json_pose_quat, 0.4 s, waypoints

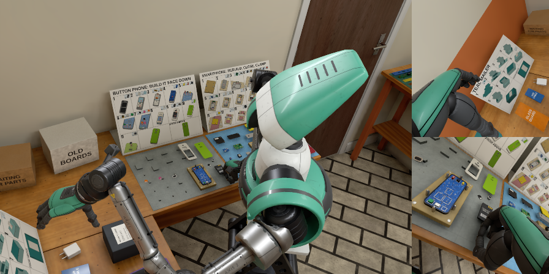R 109 -381 827, 9 2 -100, 51 -86 3, 0, tips 18 37 106, 19 53 108, 7 44 73, -10 40 65, -21 39 58. L 530 277 1293, 0 0 -100, -100 0 0, 96, tips 15 12 123, 21 -106 124, 4 -106 125, -13 -107 122, -28 -104 102. Base. Camera 237 854 2098, 0 -76 -64, -99 -8 11
{"right": {"position": [0.109, -0.381, 0.827], "rotation": [0.000, 0.964, 0.263, 0.047], "gripper": 0.000, "thumb": [0.018, 0.037, 0.106], "index": [0.019, 0.053, 0.108], "middle": [0.007, 0.044, 0.073], "ring": [-0.010, 0.040, 0.065], "little": [-0.021, 0.039, 0.058]}, "left": {"position": [0.530, 0.277, 1.293], "rotation": [0.000, 0.707, -0.707, 0.000], "gripper": 0.096, "thumb": [0.015, 0.012, 0.123], "index": [0.021, -0.106, 0.124], "middle": [0.004, -0.106, 0.125], "ring": [-0.013, -0.107, 0.122], "little": [-0.028, -0.104, 0.102]}, "base": [0.000, 0.000, 0.000]}

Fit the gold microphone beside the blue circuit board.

{"right": {"position": [0.109, -0.381, 0.832], "thumb": [0.018, 0.042, 0.104], "index": [0.019, 0.048, 0.106], "middle": [0.007, 0.044, 0.068], "ring": [-0.009, 0.040, 0.060], "little": [-0.020, 0.039, 0.054]}}
